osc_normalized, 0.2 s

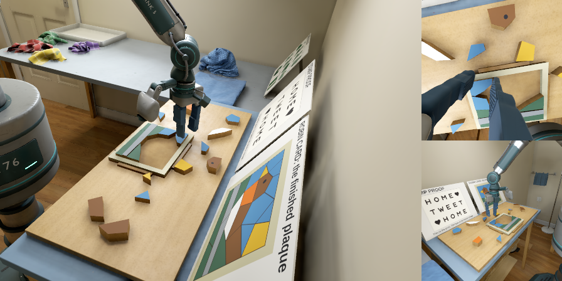R 464 355 85, 0 0 -100, -22 -98 0, 34. Camera 887 -199 554, -41 71 -58, 83 55 9

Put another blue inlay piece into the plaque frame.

[0.024, 0.014, 0.003, -0.001, 0.000, -0.303, 0.24]
